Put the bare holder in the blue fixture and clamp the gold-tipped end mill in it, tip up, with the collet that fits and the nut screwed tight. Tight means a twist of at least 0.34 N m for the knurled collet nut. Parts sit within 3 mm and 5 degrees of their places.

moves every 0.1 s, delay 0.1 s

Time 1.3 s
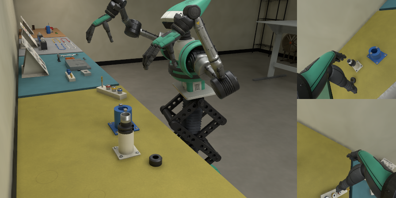C522 R439554588500600499402500478096t515488623i521606624m504606625r487607622l472604602e477547668 L515561489501600500597500523096t515512623i521394624m504394625r487393622l472396602e583583500

hold
B500504503
B501513510
B502525520
B503536529
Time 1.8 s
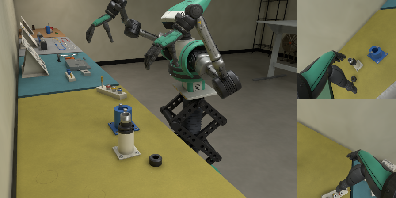C522 R440554584500600498403500476096t515488623i521606624m504606625r487607622l472604602e477547665 L517560486501600499597500524096t515512623i521394624m504394625r487393622l472396602e584583498

B503545537
B503550541
B503552542
B503550540
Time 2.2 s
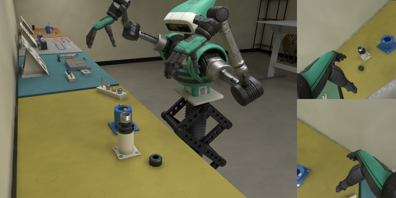C522 R448554555501600499405500468096t515488623i521606624m504606625r487607622l472604602e477547639 L533561464501600500594499533096t515512623i521394624m504394625r487393622l472396602e600583483

B503544536
L500499502 B502535529
B502523519
B501511509
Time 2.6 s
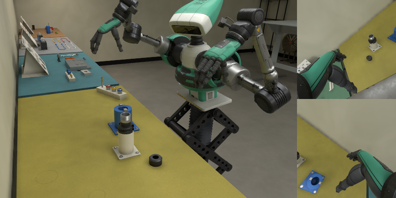C522 R459554524500600500409500458096t515488623i521606624m504606625r487607622l472604602e479547611 L554562443500600500591500543096t515512623i521394624m504394625r487393622l472396602e617583469

hold
hold
hold
hold
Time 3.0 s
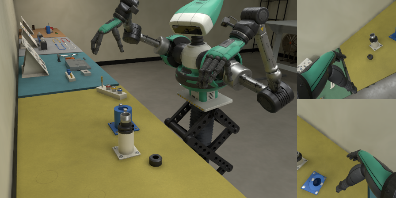C522 R461554521501600499410500457096t515488623i521606624m504606625r487607622l472604602e480547607 L556561442501600500590500544096t515512623i521394624m504394625r487393622l472396602e620583467

hold
hold
hold
hold
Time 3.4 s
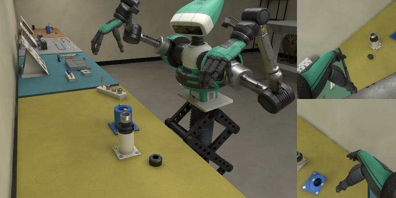C522 R461554520501600499410500457096t515488623i521606624m504606625r487607622l472604602e480547607 L557561441501600500590499544096t515512623i521394624m504394625r487393622l472396602e620583467

R500499501
hold
R501500499
R501501499499500499500
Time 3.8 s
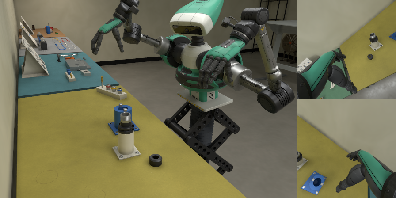C522 R461554521501600499410500457096t515488623i521606624m504606625r487607622l472604602e480547607 L557561441501600500590499544096t515512623i521394624m504394625r487393622l472396602e620583467

R502501499497499497500
R504501498495498495500e497501506
R506502496494498494500e497500509
R509503495492498491500e496501509
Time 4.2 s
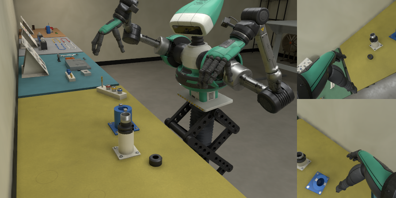C522 R462555520504600496410502456096t515488623i521606624m504606625r487607622l472604602e479548608 L557561441501600500590499544096t515512623i521394624m504394625r487393622l472396602e620583467

R512503494490497488500e495501512
R514502494488497486500e494502515
R517499495486497483500e493503517
R521498495485498480500e493504518
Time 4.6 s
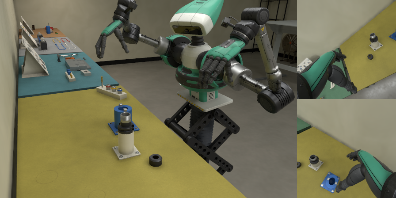C522 R467555517519597483413509452096t515488623i521606624m504606625r487607622l472604602e478548613 L557561441501600500590499544096t515512623i521394624m504394625r487393622l472396602e620583467

R524494496484499476500e493505521
R526491498483500473500e493506523
R527484501482501469500e494504528
R526480504482502465500e494507528
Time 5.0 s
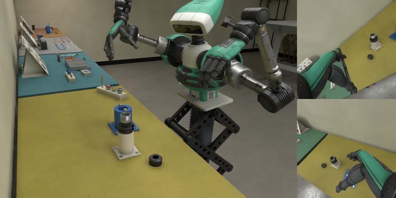C522 R479552514552576461420527446096t515488623i521606624m504606625r487607622l472604602e475550621 L557561441501600500590499544096t515512623i521394624m504394625r487393622l472396602e621582468

R525472506482503461500e495508529
R521467510483504458500e496508531 Le500499500
R516461514484506454500e498508532
R508458517485507451500e499510534 Le500502500
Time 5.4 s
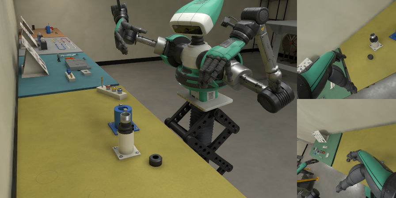C522 R490538516579527444440552439096t515488623i521606624m504606625r487607622l472604602e473552633 L557561441501600500590499544096t515512623i521394624m504394625r487393622l472396602e620582467

R498456520487508447500e501510535 Le500501500
R486456523488509444500e502511536
R474459527489510442500e504512537
R463466529491511440500e506512536
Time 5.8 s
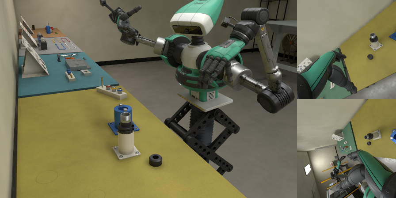C522 R487518524565458436480571433096t515488623i521606624m504606625r487607622l472604602e473556647 L557561441501600500590499544096t515512623i521394624m504394625r487393622l472396602e620583467

R452476531492511437500e508512536
R444488533493512436500e511512537
R437502536494513435500e513511536
R435517539495514435500
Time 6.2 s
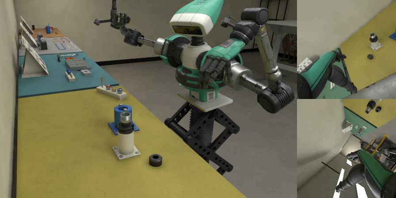C522 R464508538497422438528559424096t515488623i521606624m504606625r487607622l472604602e477560662 L557561441501600500590499544096t515512623i521394624m504394625r487393622l472396602e620583467

R437534541495515435500
R443548543496516436500
R452561545497517437500e521510531
R463571548498518439500e521511528
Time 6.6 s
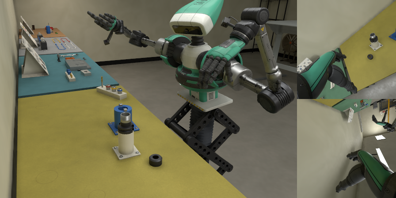C522 R436525555424457452546516413096t515488623i521606624m504606625r487607622l472604602e484564676 L557561441501600500590499544096t515512623i521394624m504394625r487393622l472396602e620583467

R476578549499518440500e522511527
R487576551499519443500e523508525
R495572553500520447500
R500564555501520452500
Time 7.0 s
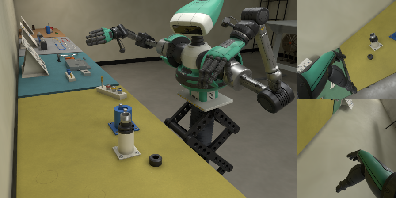C522 R427559577408530475520483404096t515488623i521606624m504606625r487607622l472604602e493568687 L557561441501600500590499544096t515512623i521394624m504394625r487393622l472396602e620583467

R504554555501519456500
R508544553501518460500
R511535550501516464500
R515527546501513468500
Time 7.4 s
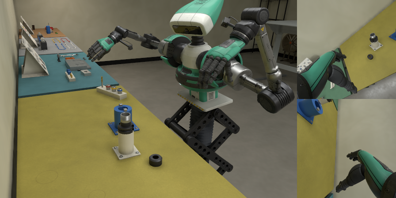C522 R430583600438578497483483403096t515488623i521606624m504606625r487607622l472604602e503571695 L557561441501600500590499544096t515512623i521394624m504394625r487393622l472396602e620583467

R518520541500510471500
R520515535499508474500
R519510529499507477500
R518506524499505480500
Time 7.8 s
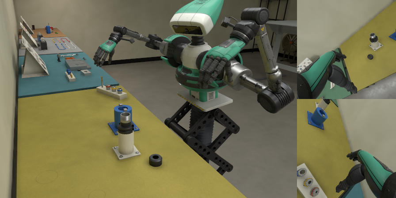C522 R440592616473596502465492407096t515488623i521606624m504606625r487607622l472604602e510572699 L557561441501600500590499544096t515512623i521394624m504394625r487393622l472396602e620583467

R517503519499504483500
R514502515499503487500
R511501511499502490500
R508500508499501493500
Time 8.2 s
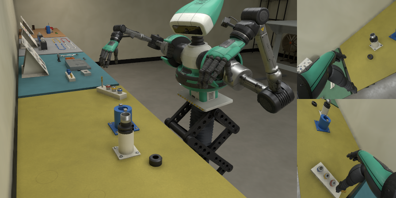C522 R448594624495600501459499409096t515488623i521606624m504606625r487607622l472604602e515573701 L557561441501600500590499544096t515512623i521394624m504394625r487393622l472396602e620583467

R505500504499500496500
hold
hold
hold
L500500500
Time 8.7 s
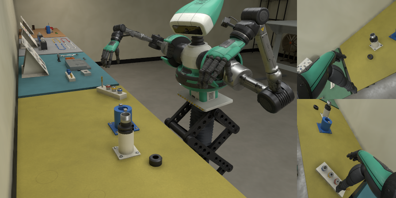C522 R450594625500600500459500409096t515488623i521606624m504606625r487607622l472604602e516573702 L557561441501600500590499544096t515512623i521394624m504394625r487393622l472396602e620583467

L499501500501500500500
L498503499502499500500
L497505499503498500500
L495506499504497501500e496505499
L493508499505496501500e493508498
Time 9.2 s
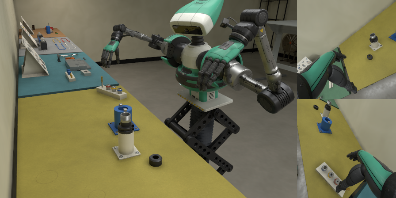C522 R450594625500600500459500409096t515488623i521606624m504606625r487607622l472604602e516573702 L556562441501600502589498545096t515512623i521394624m504394625r487393622l472396602e620583467

L491510498506496501500e493507498
L489513498507496500500e495507499
R500499500 L486514499508495500500e492507498
L484514501508495501500e491508498
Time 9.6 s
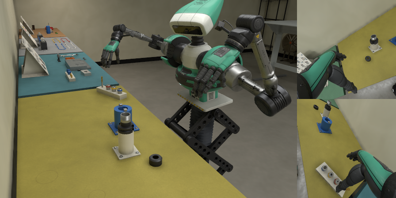C522 R450594625500600500459500409096t515488623i521606624m504606625r487607622l472604602e516573702 L552567441499599512586495550096t515512623i521394624m504394625r487393622l472396602e618586467

L481515502509495501500e487509497
L478516503509494500500e486509497
L475516504510494500500e485509497
L472516506510495499500e482507496
